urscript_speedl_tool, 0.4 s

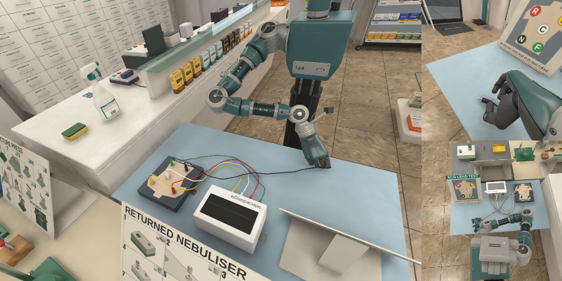R 375 638 538, 44 90 -1, -2 0 -100, 11, tips 17 28 106, 17 66 107, 6 43 74, -10 41 66, -22 40 60. Base. Camera 669, -8 66 75, 99 12 0

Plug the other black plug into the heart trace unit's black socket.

speedl(in_tool([-0.016, -0.001, 0.047, 0.00, 0.00, 0.00]), a=5)
rq_move(225)
set_thumb([0.000, 0.000, 0.000])
set_index([0.000, 0.000, 0.000])
set_middle([0.000, 0.000, 0.000])
set_ring([0.000, 0.000, 0.000])
set_little([0.000, 0.000, 0.000])
set_base([0.000, 0.000, 0.000])
